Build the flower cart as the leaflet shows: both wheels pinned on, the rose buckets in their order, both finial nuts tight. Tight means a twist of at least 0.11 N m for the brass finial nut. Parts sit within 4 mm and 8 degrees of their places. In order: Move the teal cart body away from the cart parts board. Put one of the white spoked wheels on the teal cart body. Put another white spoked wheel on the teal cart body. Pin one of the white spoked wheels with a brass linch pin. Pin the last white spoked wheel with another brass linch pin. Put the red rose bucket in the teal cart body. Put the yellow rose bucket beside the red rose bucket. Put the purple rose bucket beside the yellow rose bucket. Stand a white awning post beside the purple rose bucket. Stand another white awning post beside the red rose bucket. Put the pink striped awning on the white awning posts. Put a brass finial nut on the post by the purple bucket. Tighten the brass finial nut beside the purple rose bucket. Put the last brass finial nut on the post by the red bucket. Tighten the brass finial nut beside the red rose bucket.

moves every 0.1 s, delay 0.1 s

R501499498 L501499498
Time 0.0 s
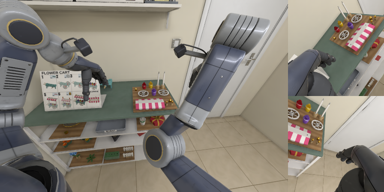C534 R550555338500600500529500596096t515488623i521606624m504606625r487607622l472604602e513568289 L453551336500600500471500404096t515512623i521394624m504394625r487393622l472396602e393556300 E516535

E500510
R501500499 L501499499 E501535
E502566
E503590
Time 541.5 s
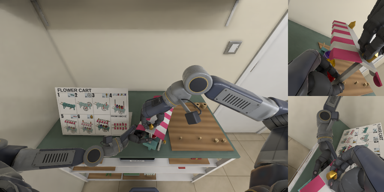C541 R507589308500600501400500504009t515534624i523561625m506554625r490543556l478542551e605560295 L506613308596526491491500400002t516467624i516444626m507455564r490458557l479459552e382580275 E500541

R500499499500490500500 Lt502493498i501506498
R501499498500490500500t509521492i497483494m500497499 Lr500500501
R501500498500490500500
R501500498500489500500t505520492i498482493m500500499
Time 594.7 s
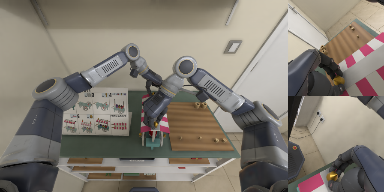C541 R510588309499600500417499445011t514531624i524559626m506556625r490543556l478542551e594571303 L513588355500600500400500505014t516470624i524441626m506441625r490458556l478458551e428554314 E500541

L498500501t498488497i499506498m500506498
R499500500 L499500500
hold
R500500499t505513496 L500499499500501500500m500506497
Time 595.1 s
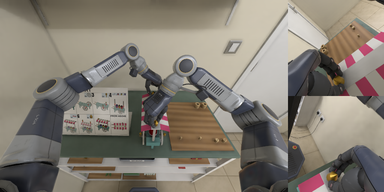C541 R510588310499600500417499445011t514531625i524558626m506556625r490543556l478542551e594571303 L512588357500600500400500505013t516469625i524441625m506441625r489458556l478458551e428554314 E500541

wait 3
Rt504511497i498492497
Rt502505499i499497499m500498499 L499499498
Rt500499500i500501500m500501500
Rt500498500i500502500m500502500
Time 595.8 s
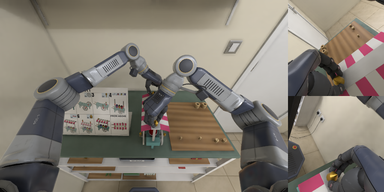C541 R510588310499600500417499444012t514530624i524559626m506556625r490543556l478542551e594571303 L512588357500600500400500506013t516469625i524441625m507441625r489458556l478458551e428554314 E500541

Rt500497500i500503500m500503500
Rt500496500i500504500m500504500
Rt501492500i500510500m500511500r500498503l501498502
Rt501492500i500511500r500499503l500499503
Ri499509499r500498506l501498505
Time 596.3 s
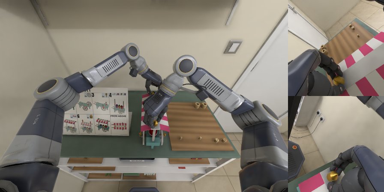C541 R510588310500600500417499445019t514527624i524563626m507561625r490543556l478542551e594571303 L512588357500600500400500506013t516469625i524441625m507441625r489458556l478458551e428554314 E500541

Rt501501500i499505499r500500504l500499503
Rt500503500i500499500r500499503
Ri500497501r500500502l500500502 L499500499
Rt500502500r500500502
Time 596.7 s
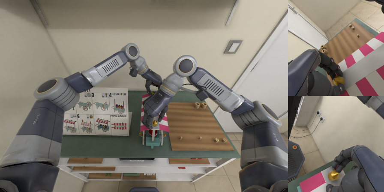C541 R510588310500600500417500445034t515522624i523573625m507569625r490541562l478540556e594571303 L512588357500600500400500506013t516469625i524441625m507441625r489458556l478458551e428554314 E500541

R500499499500497500500i500498500r500500502 L500501499
R500499499500493500500r500500502l500500502 L500502499
R501500498500490500500 L499502499
R501500499501489500500r500499501 L499503499
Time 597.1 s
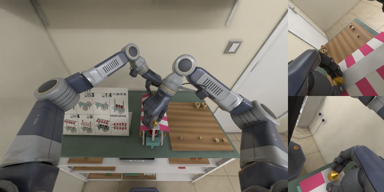C541 R511588310499600500420499440030t515524624i523570625m506569625r490541564l478540558e593571303 L512588357500600500400500506013t516469625i524441625m507441625r489458556l478458551e428555314 E500541

R500500499501492500500r500499501l501499501 L499503499
Lt497488496i499504499
hold
hold
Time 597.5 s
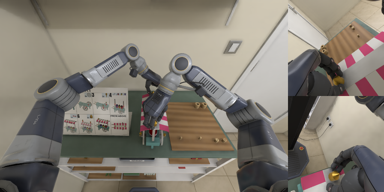C541 R511588310499600500427500432030t515524624i523569625m506569625r490540566l479539560e590571305 L512588357500600500400500506013t515469624i524441625m507441625r489458556l478458551e428555314 E500541

R498499499t500505500i500495500m500495500
R497499498
Rt500505500i500495500m500495500
R499500499t500505500i500495500m500495500
Rt500504500i500495500m500495500
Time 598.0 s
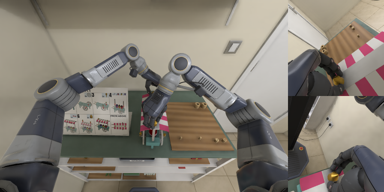C541 R510588310499600500427500432021t515529624i523565625m506565625r490540566l479539560e590571305 L512588357500600500400500506013t515469624i524441625m507441625r489458556l478458551e428555314 E500541

Rt500505500i500495500m500495500
Rt500500499i500494500m500495500
Rt500507498i500497499m500497499
Rt502519494i498492497m499493496r500501498l500500498
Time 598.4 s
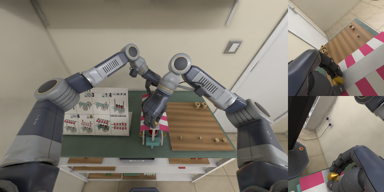C541 R510588310499600500427500432014t515530625i524559626m507559626r490540566l479539560e590571305 L512588357501600500400500506013t515469624i524441625m507441625r489458556l478458551e428555314 E500541

Rt503530488i497488494m499489493r500500497
Rt504532487i497486494m499487493l501500497
Ri498485494m499486493r500500497
Rr500500497l501501497
hold
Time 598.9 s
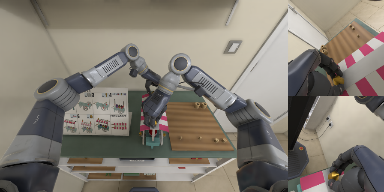C541 R510588310499600500427500432010t515533624i524559625m506559625r490540563l479539557e590571305 L512588357500600500400500506013t515469624i524441625m507441625r489458556l478458551e428555314 E500541

Rr500500497l500500498
Rl500500498
hold
Rr500501498l500501498
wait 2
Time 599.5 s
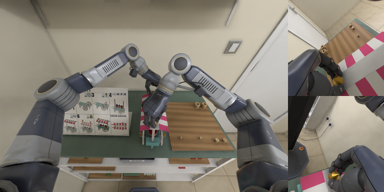C541 R510588310499600500427500432009t514534624i525558625m505559625r490541558l479540552e590571305 L512588357500600500400500506013t515469624i524441625m507441625r489458556l478458551e428555314 E500541

R499499499500505500500r500501498l500501499e504497498
R499499499500510500500
R500499499500512500500
R500499499500511500500r499502499
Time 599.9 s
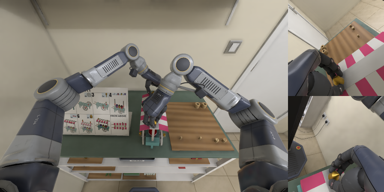C541 R510588310500600500421500439009t513534624i525557625m505559625r490542556l478541551e592570304 L512588357501600500400501506013t515469624i524441625m507441625r489458556l478458551e428555314 E500541

R500499499500507500500
hold
Rt509529487
hold
hold
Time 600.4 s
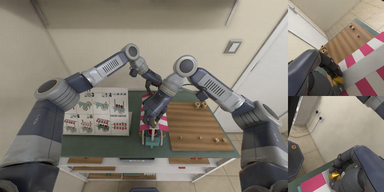C541 R510588310500600500416500446009t512534624i525557625m505560625r490543556l478541551e594571303 L512588357501600500400501506013t515469624i524441625m507441625r489458556l478458551e428555314 E500541

R500499499500504500500
R499499499500509500500
R500499499500511500500
R500499498500510500500t511529487i496487494m500484492e508497494
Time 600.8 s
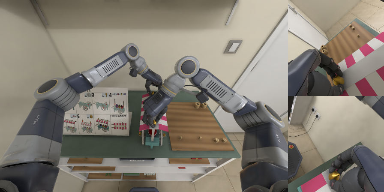C541 R510588310500600500413500451009t512534624i525557625m505560625r490543556l478541551e595571302 L512588357501600500400501506013t515469624i524441625m507441625r489458556l478458551e428555314 E500541

R500499498500506500500
hold
R499500499
Rt514529487m501483492
R500499500500502500500
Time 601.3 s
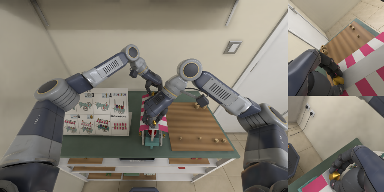C541 R510589310499600500409499459009t510534624i524557624m504561625r490543556l478541551e597571300 L512589357501600500400501506013t514469624i524441625m507441625r489458556l478458551e428555314 E500541

R500499499500505500500
R500500499500509500500 Lt499488497
R500500499500511499500
R500500499500510499500t515530486i496486494
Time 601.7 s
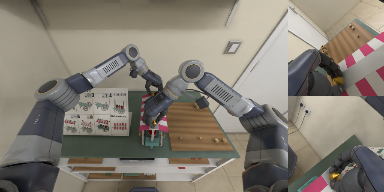C541 R510589310499600500406499467010t511534624i524557624m507561625r490543556l478541551e598571299 L512589357501600500400501506013t515469624i524441625m507441625r489458556l478458551e428555314 E500541

R499500499500506500500
R499500500500503500500t515530486m498481490
Rt506527488i498489495
Rt493518492i500491496m500489495
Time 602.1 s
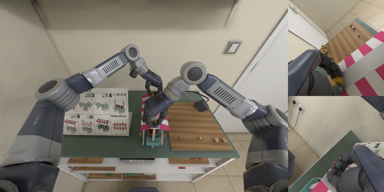C541 R510589310500600500403500474000t527550618i521552623m505551621r490543556l478541551e600571298 L512589357501600500400501506013t515469624i524441626m506441625r489458556l478458551e428555314 E500541

Rt492512495i500491497m501498501
Ri499490496
Rt491506498i499491498m500500502
Rt491502500i500493498m500502502
R501500499t491499501i501495499m500503502
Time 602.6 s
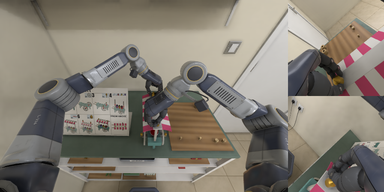C541 R510589310500600500403500475000t526551619i522554624m506546621r490543556l478541551e600571298 L512589357500600500400500506013t515469624i524441626m507440625r489458556l478458551e428555314 E500541

R501499499t490497502m500504502
R501498498t490495502i500496499m500503502l500501500
R501496498t491494502i499497499m500503502
R501495498t491494504i500496500m501500502r500497510l501497509
